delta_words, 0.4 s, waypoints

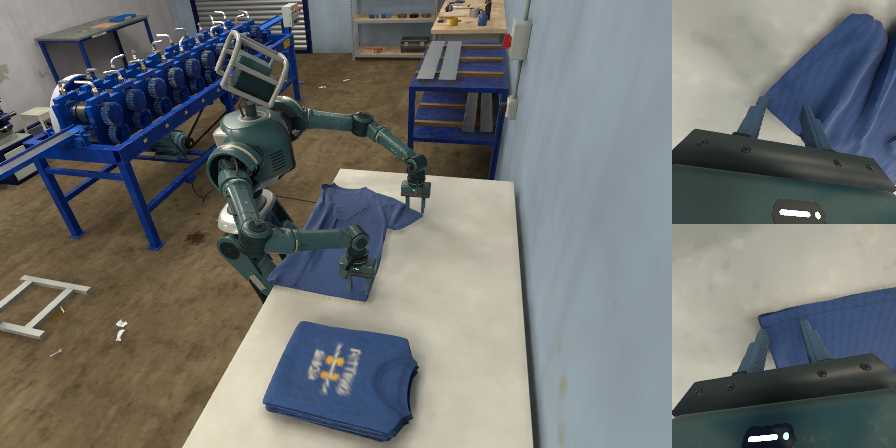R 6 986 1017, -1 100 0, -96 -1 28, 45. L 250 987 1451, 0 100 -1, -96 1 27, 47. Base. Camera 1817, -4 58 81, 100 7 0

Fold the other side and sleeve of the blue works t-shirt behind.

R left 1 down 18 near 1 tipaway 0 L left 1 down 18 away 1 tipaway 0 B500500500
